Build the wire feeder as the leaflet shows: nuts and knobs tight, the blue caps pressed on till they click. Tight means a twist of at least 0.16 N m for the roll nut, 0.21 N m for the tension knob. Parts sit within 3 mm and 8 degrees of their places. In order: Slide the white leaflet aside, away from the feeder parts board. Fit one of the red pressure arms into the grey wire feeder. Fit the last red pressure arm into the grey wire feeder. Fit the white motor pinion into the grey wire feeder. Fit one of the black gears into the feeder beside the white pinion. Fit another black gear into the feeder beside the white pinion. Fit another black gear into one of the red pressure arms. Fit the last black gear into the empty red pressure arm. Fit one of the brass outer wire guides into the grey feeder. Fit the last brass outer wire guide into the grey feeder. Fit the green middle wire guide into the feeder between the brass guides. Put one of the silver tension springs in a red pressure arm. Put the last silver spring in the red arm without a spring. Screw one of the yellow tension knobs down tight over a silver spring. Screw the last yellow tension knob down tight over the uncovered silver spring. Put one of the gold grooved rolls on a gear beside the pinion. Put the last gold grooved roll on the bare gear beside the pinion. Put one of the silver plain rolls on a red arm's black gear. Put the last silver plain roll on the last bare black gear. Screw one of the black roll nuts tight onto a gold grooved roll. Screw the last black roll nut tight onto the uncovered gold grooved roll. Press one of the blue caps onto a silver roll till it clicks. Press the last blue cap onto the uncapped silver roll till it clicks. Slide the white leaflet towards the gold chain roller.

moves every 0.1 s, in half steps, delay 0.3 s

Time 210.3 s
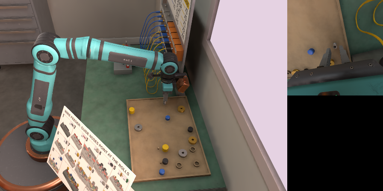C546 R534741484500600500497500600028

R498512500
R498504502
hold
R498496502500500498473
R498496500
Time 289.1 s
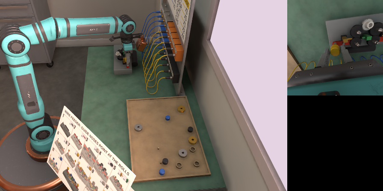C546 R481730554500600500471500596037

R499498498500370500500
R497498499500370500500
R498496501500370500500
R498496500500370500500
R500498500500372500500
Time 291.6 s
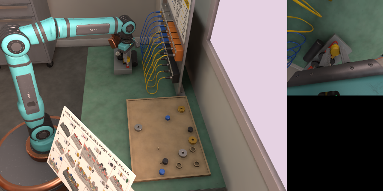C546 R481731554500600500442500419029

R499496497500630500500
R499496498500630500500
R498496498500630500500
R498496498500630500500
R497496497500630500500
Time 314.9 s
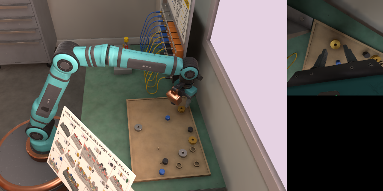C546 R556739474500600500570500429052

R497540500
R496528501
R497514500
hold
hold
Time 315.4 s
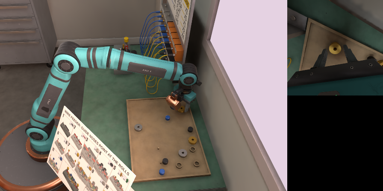C546 R556749474500600500569500428052

hold
R497498500500500500460
R497498500500500500460
R499498501500500500460
R499496501499500499490
R499496501499500499490
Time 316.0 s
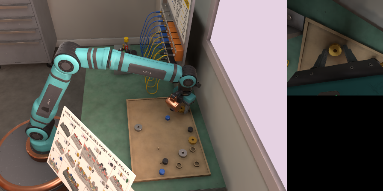C546 R556751474500600500569500428052

R497496500500500500490
hold
hold
hold
hold
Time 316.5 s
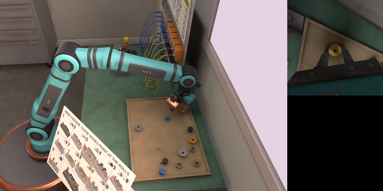C546 R556751474500600500569500428039

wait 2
R497478503
R497458503
R496442501
R494440497
R477448489500498500500
R454456481
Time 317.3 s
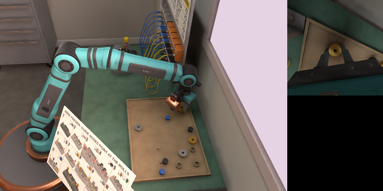C546 R556748474500600500569500428039

R418460476499494499500
R391462474499490499500
R371468482500484500500
R366474491500482500500
R364480506500480500500
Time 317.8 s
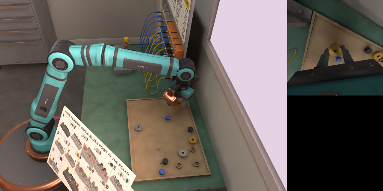C546 R549738471500600500570500429039

R364480520498478501500
R366480538498478501500
R370480551498478501500
R380480566501478502500
R388480577501478502500
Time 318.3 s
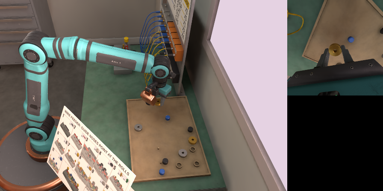C546 R521733470501600500580499439039

R399480592501478502500
R410480604500478500500
R422478613500476500500
R431480620500476500500
R442480626503478501500
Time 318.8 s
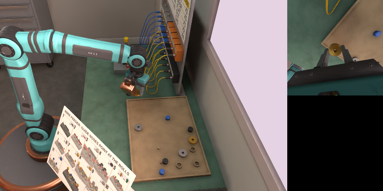C546 R495729485500600500589500454039

R450480629503478501500
R460478631503478501500
R465480635503478501500
R472480637502478499500
R476482638502478500500
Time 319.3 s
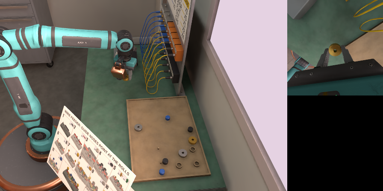C546 R480726511500600499595499470039

R480482639502478500500
R484482639502478502500
R485482639502476502500
R486482638502476500500
R485482639502478500500
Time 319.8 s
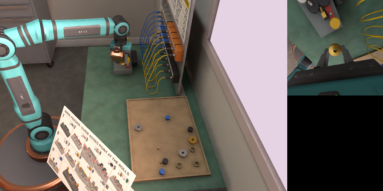C546 R474722540501600499599499486039

R486482638502480500500
R483490632502486500500
R482504619500490500500
R483524589502494500500
R488544557
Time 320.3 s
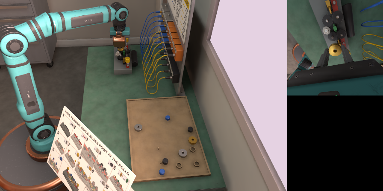C546 R470719570500600500600500503039

R494550526
R497544508
R500528502500500500500
hold
hold
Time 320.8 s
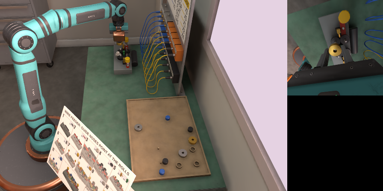C546 R467725588500600500600500508039

hold
hold
hold
hold
R500496496
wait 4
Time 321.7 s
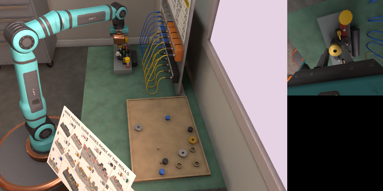C546 R468729589500600500600500508039

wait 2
R500506496
R502516496
R502520496
R502520498
R500524498
R498530498
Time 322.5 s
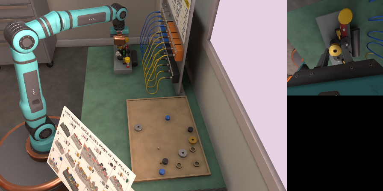C546 R468731588500600500600500508039

R498528498
R500522496
R500512496
hold
hold
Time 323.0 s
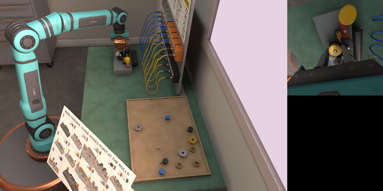C546 R468737589500600500600500509039

R500500496500500500510
R500500496500500500508
hold
hold
R498494498
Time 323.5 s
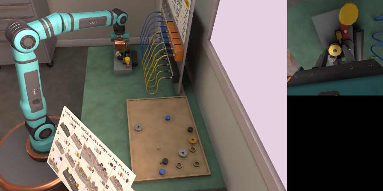C546 R468738588500600500600500508048

R498478498
R498458498
R499434494
R499424484500500500505
R504432454
R509450418
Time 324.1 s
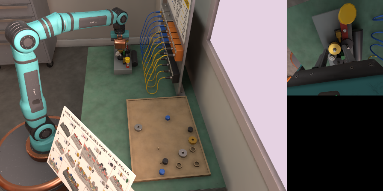C546 R468735588500600500600500508047

R514470387
R517484371
R521494365
R525498366
R529500366
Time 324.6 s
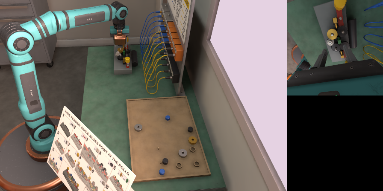C546 R470723577500600500600500508052

R531500366
R535500367
R539500367
R543500367
R547500370
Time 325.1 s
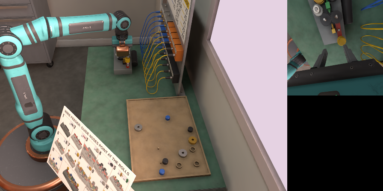C546 R476722547500600501600500509052

R551500372
R555500372
R557500374
R561500377
R564500379
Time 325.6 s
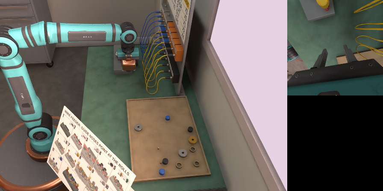C546 R485723519500600501600500509052

R570500381
R572500382498508500500
R576500384498518500500
R576500389498530500500
R579500393498538498500
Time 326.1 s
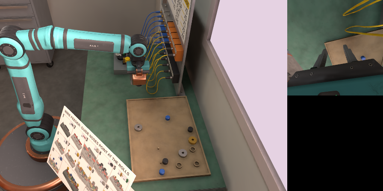C546 R499723492500600501600500508052

R582500398498544498500
R586500400498548498500
R588500403498548500500
R588500406498548500500
R590500407500546500500
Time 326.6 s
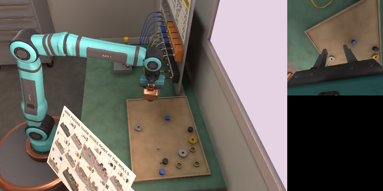C546 R516723468500600501599500487052

R592498410499548498500
R594498413499546498500
R597498415499546498500
R600502419500546500500
R598506421500546500500
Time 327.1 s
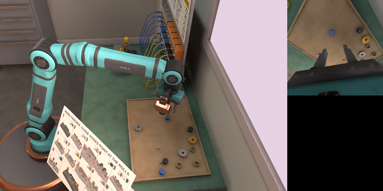C546 R537723447500600501588500452052

R591518431500536500500
R576530443499526499500
R549550463499514499500
R524564484
R505562497
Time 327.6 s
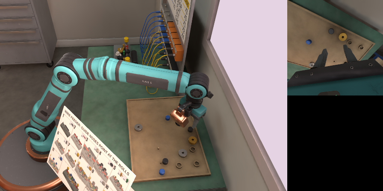C546 R559725428500600501566501425052

R499548502
R497526500
hold
hold
hold
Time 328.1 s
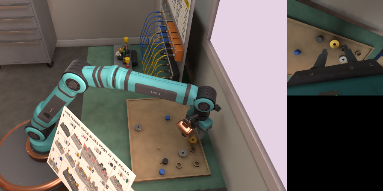C546 R565737424500600500562500421052

hold
hold
R496496505
hold
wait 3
R494516501
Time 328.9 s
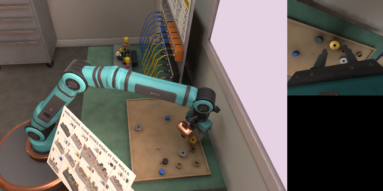C546 R565739424500600500562500421052

R493536499
R493550499
R494550501
R497540500
R497530500
R497514500
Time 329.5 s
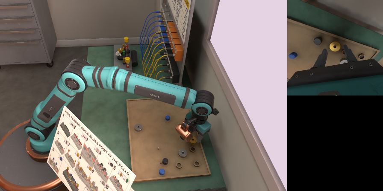C546 R565744424500600500562500421052

hold
hold
hold
R497498500500500500460
R497498500500500500460
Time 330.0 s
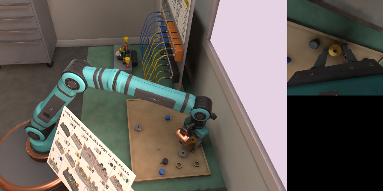C546 R564751424500600500562500421052

R497496500500500500460
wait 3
R497478500
R492460504
R471442518500494500500
R444440535500486500500
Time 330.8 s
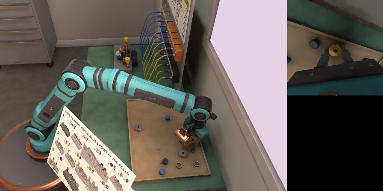C546 R564751424500600500562500421039

R419448551500472500500
R405460561500462500500
R400474568500456500500
R400478572500454500500
R401480575500452500500
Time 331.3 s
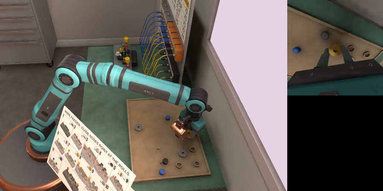C546 R557741429500600500568500426039

R402480576500452500500
R404480577500454500500
R407480582500454500500
R408480585501454502500
R412480588501452502500
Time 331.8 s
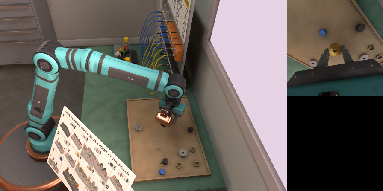C546 R535737444500600500589500454039

R414480589500454500500
R418480591500456500500
R416480596500464500500
R419480602502472500500
R419480609502484500500
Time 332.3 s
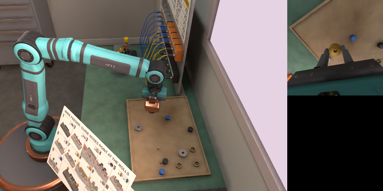C546 R516734463500600500599500489039

R422478612
R425478615
R430478619
R434478621
R438480623
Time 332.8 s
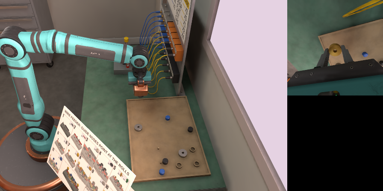C546 R498730485501600500600499508039

R442478624
R447478626
R451480628
R455480631
R459480631
